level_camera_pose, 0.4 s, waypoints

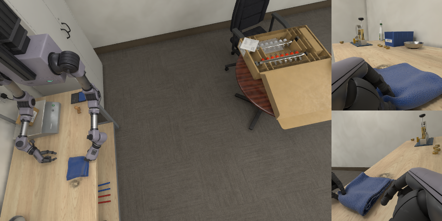R -970 1320 297, 72 66 19, 33 -9 -94, 17, tips 15 25 124, 22 69 125, 5 44 74, -11 40 66, -27 38 59. L -738 1368 289, -63 76 -16, 6 26 96, 0, tips 14 -39 126, 21 -59 127, 5 -45 64, -12 -42 57, -28 -40 52. Base. Camera 1386, -8 89 44, 100 9 0
R257830324572566519533491406017t500500500i500500500m500500500r500500500l500500500 L316842322437576484506526596000t500500500i500500500m500500500r500500500l500500500 B500500500

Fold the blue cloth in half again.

R270830307567571522524508403018t500501499m500499499r500501500l500501499 L315842322437576484507525596000t502484495i498517494r500500499l500499499
